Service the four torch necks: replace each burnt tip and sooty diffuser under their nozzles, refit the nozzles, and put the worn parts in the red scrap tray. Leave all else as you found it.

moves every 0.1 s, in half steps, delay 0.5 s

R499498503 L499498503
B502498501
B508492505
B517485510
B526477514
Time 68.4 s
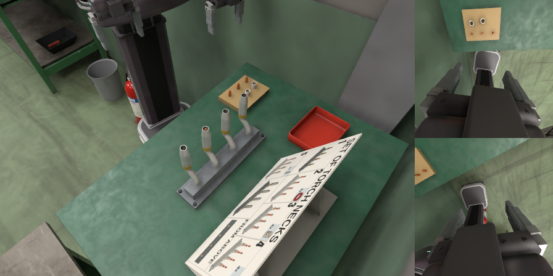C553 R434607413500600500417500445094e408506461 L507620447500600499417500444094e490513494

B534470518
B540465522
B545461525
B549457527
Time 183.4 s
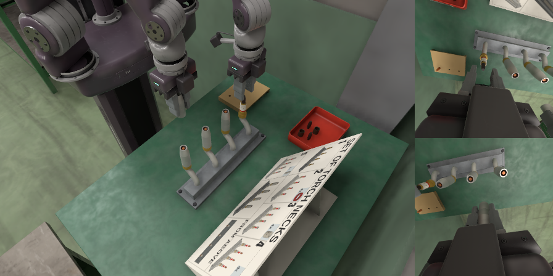C553 R474624362500600500432500426024e434512379 L517633384500600500432500426033e495520419

L501528502
L499522503
L496514501
L498506501
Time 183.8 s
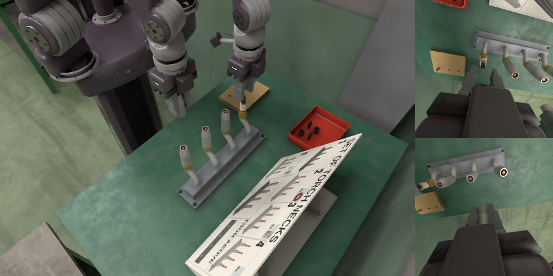C553 R474624362500600500432500426024e434512379 L517634384500600500432499426033e495520419

L498502501
hold
L499500503499500498473
hold
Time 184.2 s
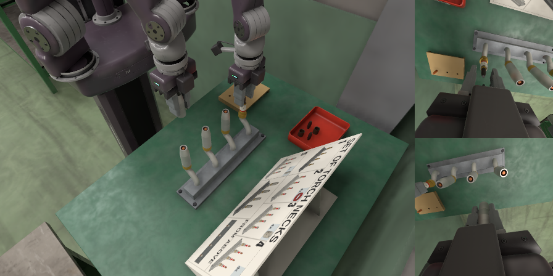C553 R474624362500600500432500426024e434512379 L517640384499600500432500426033e497524416

hold
hold
hold
L498498501
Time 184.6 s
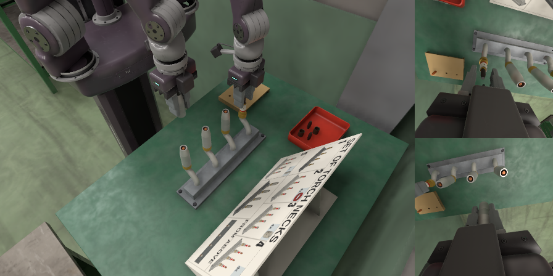C553 R474624362500600500432500426024e434512379 L517641384500600500432500426033e498525416

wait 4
L499498503
hold
hold
hold
L498492501
L498484501
L499466503
L501450502
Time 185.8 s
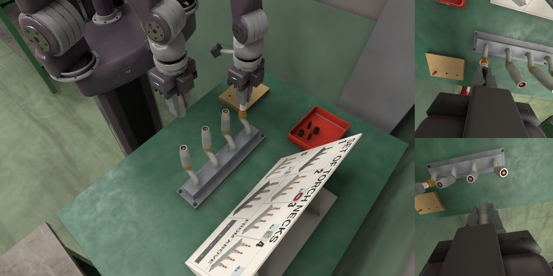C553 R474624362500600500432500426024e434512379 L517641385500600499432500426009e497524416

L512436504
L526432507
L549450510
L569480516
L587512517
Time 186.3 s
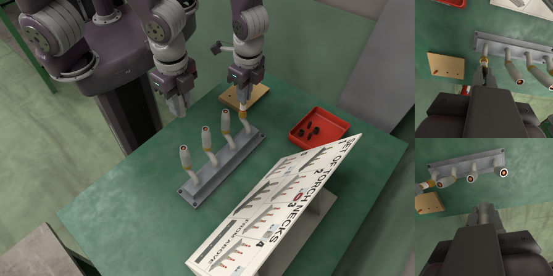C553 R474624362500600500432500426024e434512379 L517638384500600499432500426009e496522418

L595532518
L594548519
L589556518
L583562519
